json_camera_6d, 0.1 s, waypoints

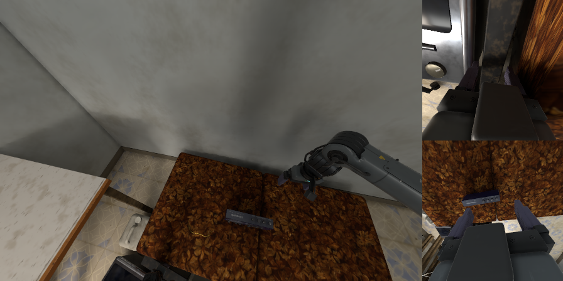R 350 186 605, 0 57 82, 98 16 -11, 94. L -281 785 830, 0 57 82, 40 -75 52, 60. Base. Camera 1413, 0 -57 -82
{"right": {"position": [0.350, 0.186, 0.605], "rotation": [0.196, -0.804, 0.562, 0.981, 0.160, -0.112], "gripper": 0.094}, "left": {"position": [-0.281, 0.785, 0.830], "rotation": [-0.917, -0.329, 0.228, 0.400, -0.752, 0.524], "gripper": 0.060}, "base": [0.000, 0.000, 0.000]}

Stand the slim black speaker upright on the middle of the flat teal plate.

{"right": {"position": [0.350, 0.186, 0.604], "rotation": [0.196, -0.804, 0.562, 0.981, 0.160, -0.112], "gripper": 0.094}, "left": {"position": [-0.281, 0.788, 0.834], "rotation": [-0.918, -0.326, 0.224, 0.396, -0.752, 0.527], "gripper": 0.060}, "base": [0.000, 0.000, 0.000]}
